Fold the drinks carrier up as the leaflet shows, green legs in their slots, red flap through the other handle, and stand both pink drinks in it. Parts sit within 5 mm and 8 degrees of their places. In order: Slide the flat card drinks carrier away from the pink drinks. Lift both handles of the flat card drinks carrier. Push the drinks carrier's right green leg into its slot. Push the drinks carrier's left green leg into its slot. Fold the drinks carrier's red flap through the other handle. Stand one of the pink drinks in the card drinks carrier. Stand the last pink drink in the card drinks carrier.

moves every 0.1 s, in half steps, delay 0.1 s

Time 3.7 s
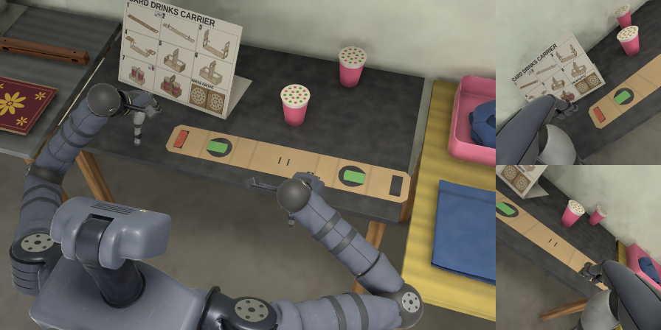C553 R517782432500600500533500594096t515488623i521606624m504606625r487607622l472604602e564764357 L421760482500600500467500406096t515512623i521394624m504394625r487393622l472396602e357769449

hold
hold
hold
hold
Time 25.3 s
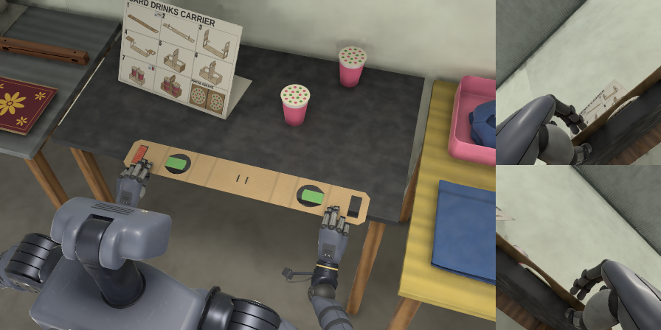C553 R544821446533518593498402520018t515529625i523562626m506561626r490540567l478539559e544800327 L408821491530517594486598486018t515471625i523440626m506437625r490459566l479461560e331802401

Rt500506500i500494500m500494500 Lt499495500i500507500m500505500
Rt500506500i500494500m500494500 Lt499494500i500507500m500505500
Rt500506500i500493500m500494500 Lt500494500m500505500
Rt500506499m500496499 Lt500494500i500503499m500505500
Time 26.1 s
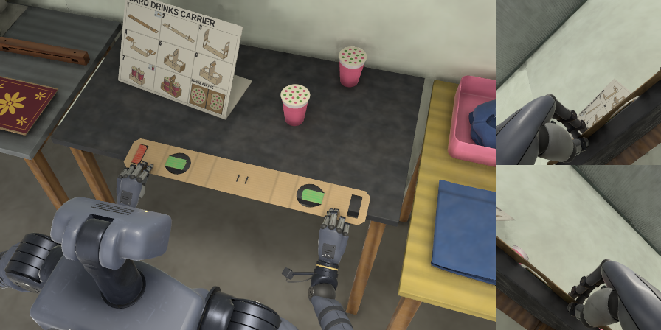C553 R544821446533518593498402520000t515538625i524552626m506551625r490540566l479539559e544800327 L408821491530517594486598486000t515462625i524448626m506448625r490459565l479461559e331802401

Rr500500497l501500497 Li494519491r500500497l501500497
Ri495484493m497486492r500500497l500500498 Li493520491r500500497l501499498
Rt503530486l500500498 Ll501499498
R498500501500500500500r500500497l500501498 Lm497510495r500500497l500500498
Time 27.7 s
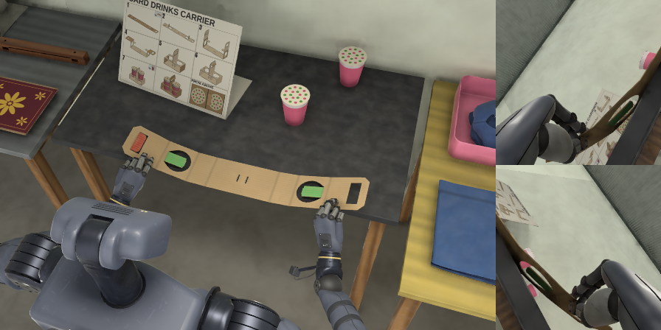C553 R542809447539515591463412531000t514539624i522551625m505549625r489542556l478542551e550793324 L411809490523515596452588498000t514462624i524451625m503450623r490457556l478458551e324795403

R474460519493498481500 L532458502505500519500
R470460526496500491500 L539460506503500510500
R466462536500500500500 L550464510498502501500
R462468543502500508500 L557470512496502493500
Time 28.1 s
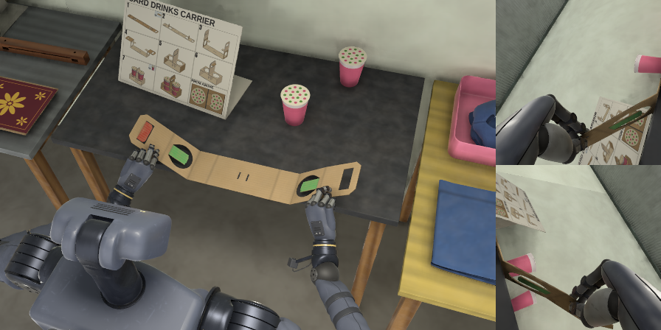C553 R536800452541514590453419534000t514539624i522550625m504550625r489542556l478542551e551791325 L418799491521513597442581501000t514462624i524452625m503449624r490457556l478458551e324794405

R457478548504498515500 L563478512494500485500
R455490551503498520500m500485491 L566488516491500482500
R454500553503500520500 L570498515491502482500t506469485m502513493
R452510552503500518500 L571508512492502484500
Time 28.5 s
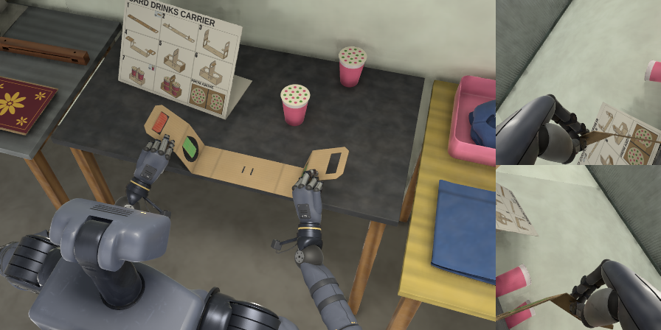C553 R527794461539515591461413531000t514539624i522551625m506550625r489542556l478542551e545799333 L430793493522514596451587499000t512461624i524452625m503448624r490457556l478458551e335802408

R451516548502500514500m499487493 L572520508493502487500i494517492m501512494
R451522544503500512500 L572532506494502491500t507470486i494518491m498508496
R452528539503500510500 L567544503494500493500
R453534535502500508500 L561550503495500495500
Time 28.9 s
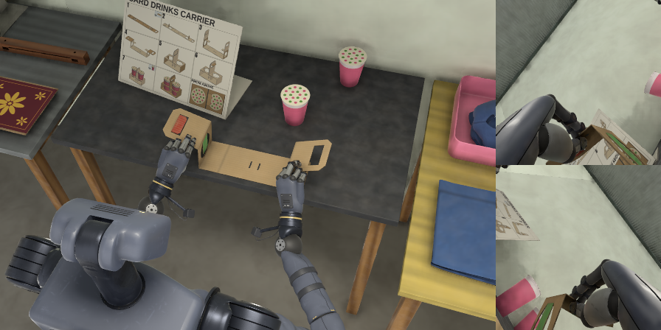C553 R516797471538516591470409528000t514539624i522550625m505551625r489542556l478542551e535808343 L445795494525514596459591497000t514461624i523448626m505450624r490457556l478458551e350809410

R452540531502500506500 L553554498495500495500
R460538523499500504500 L541546498
R480522511499500504500 L521528501t503472486i494524488m501507496
R504502501501500504500 L497508505497500497500
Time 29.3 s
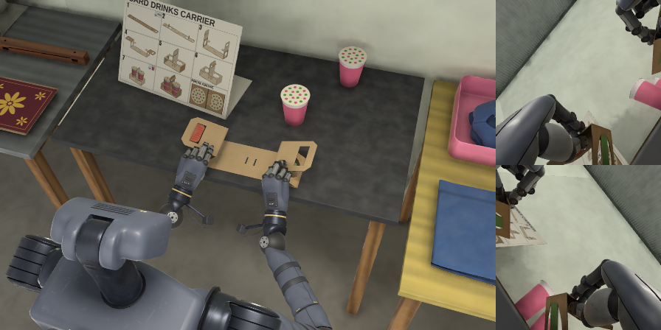C553 R507804476537516591473408527000t514539624i522550625m504550625r489542556l478542551e527812351 L456803493526515595462593495000t514460624i523448626m505450624r490457556l478458551e361813411

R530482490503500510500 L468488512495500489500
R549472483504500515500 L447478520492498486500m499507497
R555472481505500517500 L440476522492498484500
R557478481505500517500 L438484522492498484500
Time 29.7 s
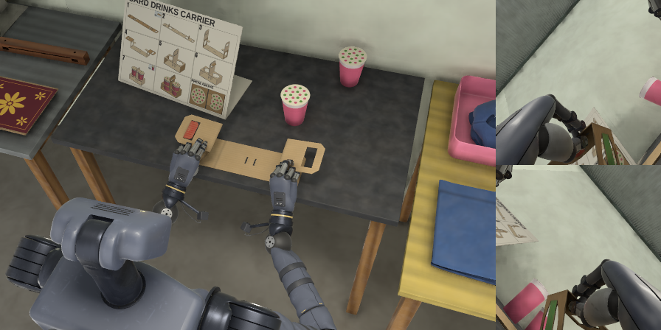C553 R514800474536516592481405524000t515540624i522552626m504549625r489542556l478542551e530811349 L449799495527516595471595492000t515460624i524448626m507449624r490457556l478458551e358812411

R557490481504500515500 L436494523494498485500
R559498481504500514500 L434502523495500487500
R561502480503500512500 L436506523495500489500
R554502484501502510500t502529485i497481491 L447508518496498491500
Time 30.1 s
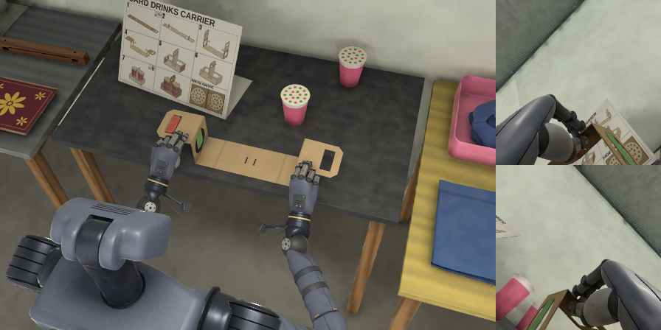C553 R527797470533517593492402520000t515540624i522552626m504549625r489542556l478542551e536807344 L435796500529516594481598489000t515460624i524448626m507450624r490457556l478458551e349809410

R529502492500502506500 L471506509497498495500
R508500498501500502500 L492504502498500499500
hold
L500504500
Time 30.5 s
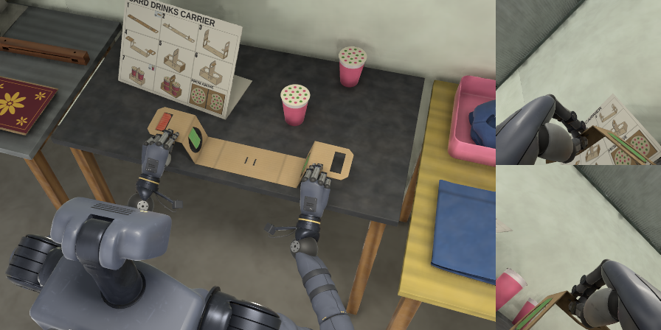C553 R532797468533517593496402520000t515539624i523551626m504549625r489542556l478542551e539805341 L430797501529517594485598487000t514461624i524449626m507449624r490457556l478458551e345807410

hold
R500502500t501519493i498489496m501492496 Lt502482493i496514494m499504498
Rt500503499i500498499m500499499 Lt500497499i499502499m500501500
Rt500499500i500501500m500501500 Lt500501500i500499500m500499500
Rt500498500i500503500m499502500 Lt500502500i499497500m500497500
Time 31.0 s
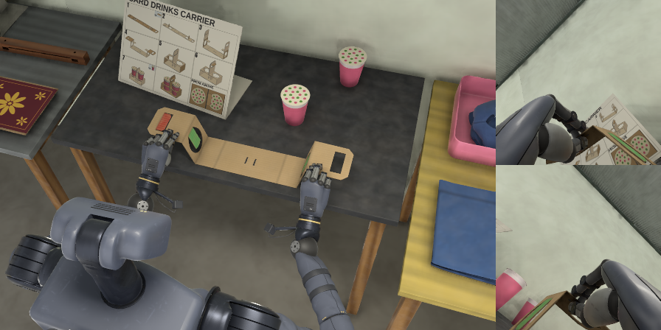C553 R532797468533517593496402520000t515538624i523552626m506549625r489542556l478542551e539805341 L430797501529517594485598487000t514462624i525449626m506449624r490457556l478458551e345807410

Rt500497499i499504500m499504500 Lt500503500i500497500m500496500
Rt500495499i499507499m499508500r500499501l500499501 L498500501t500505499i500493499m500493500r500501501l500501501
Rt500487500i500515500m500516500r501497503 Lt500513500i500485500m500485501r500501502l500500503
Rt500487501i501516500m501517501r500498506l501498505 Lt501513500i500483499m500484501r500502506l500501503
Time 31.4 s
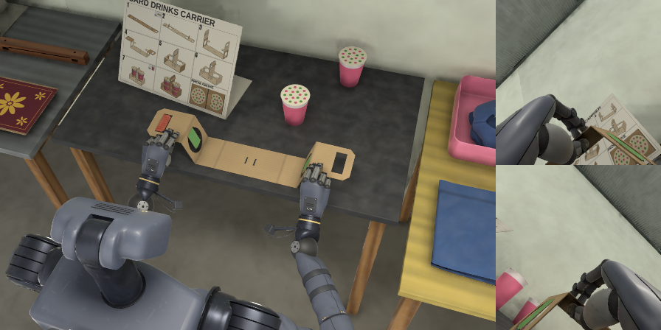C553 R532797468533518593496402520006t515535624i523556626m504554625r489542556l478542551e539805341 L430798501529517594485598487006t514465624i524444626m507445624r490457556l478458551e345807410

Rm502513500r500499505l501499504 Li499488500m500488501r500501504l501502506
Rt500496500l501499506 Lr500503504
Ri500501500m501502500r500500502 Lr500502503l500500503
Rr500500502l500499504 Lr500501503l500500502
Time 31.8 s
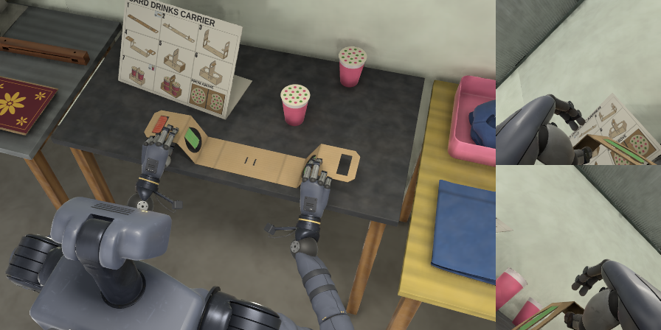C553 R532797468533517593496402520034t515522625i524572626m506571625r490540562l479540556e539805341 L430797501529517594485598487034t515478624i524428625m507429625r490460561l478461557e345807410

R501500498r500500502l500500502
R501500496r500500502 L499500496
R496500486r500500502 L496498486r500499501l501500501
R490500470 L491498471r500499501
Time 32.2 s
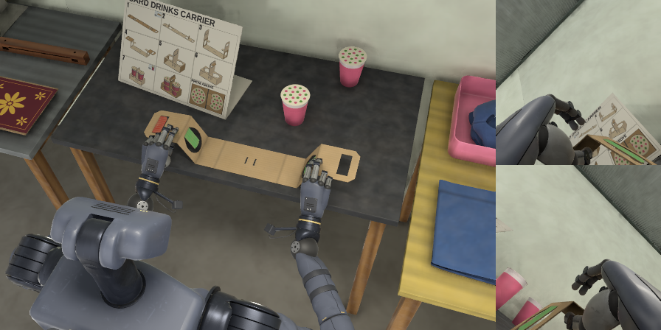C553 R532797468533517593496402520035t515522624i524572626m506572625r490540565l478539559e539805341 L430797501529517594485598487035t515478624i523428626m507429625r490461564l478461559e345807409

R486500454 L483498457r500499501
R481500443 L479498443r500500501
R483500449 L482498447
R491500473 L491500471
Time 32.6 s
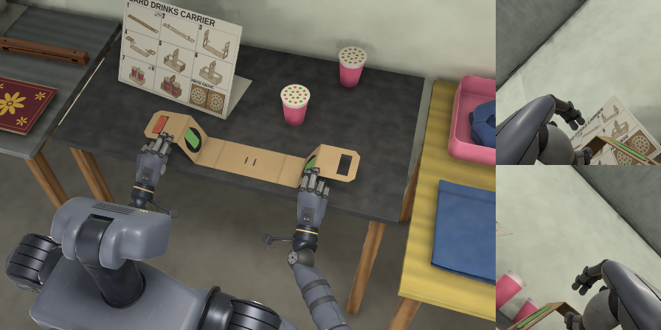C553 R529797458533518593496402520035t515522624i524572626m506572625r490540566l478539560e540805333 L427797492529517594485598487035t515478624i523428626m507429625r490460565l479461560e339806404

hold
R501502502
hold
Rt502501500i500502500
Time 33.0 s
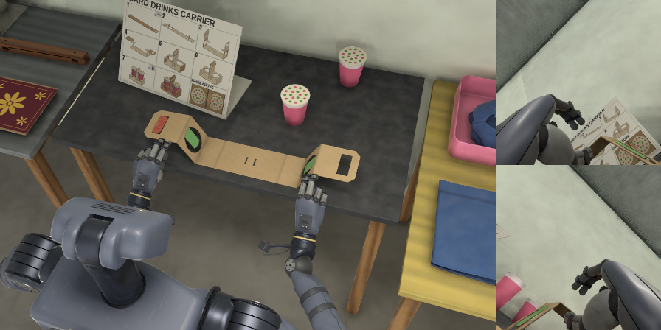C553 R528797455533518593496402520035t515522624i524572626m506572625r490540566l478539560e540804330 L426797489529517594485598487035t515478624i523428626m507429625r490460566l479461560e337806402

Rt523512499i501515500m500510502r500499503
Rt546532488i503545492m500533503r499505528l500499510 L500500500
Rt549551472i503556482m499557494r495542553l494515537
Rt527561458i502552473m498565479r493587540l484555541
